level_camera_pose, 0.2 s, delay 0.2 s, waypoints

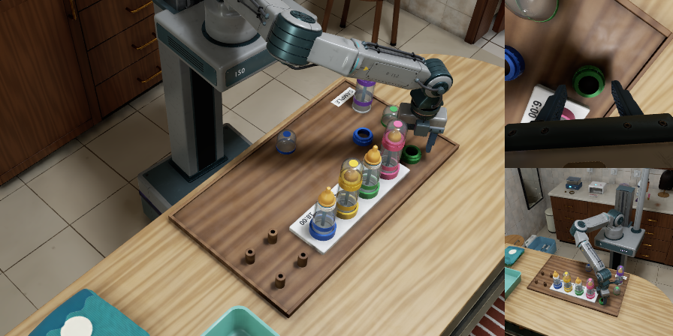R 422 1204 1124, 0 100 0, 99 0 -16, 64. Base. Camera 1260, 1 76 65, 100 -1 0
R606801531500600500599500484064 B500500500

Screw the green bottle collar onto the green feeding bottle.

R606803531500600500599500484051
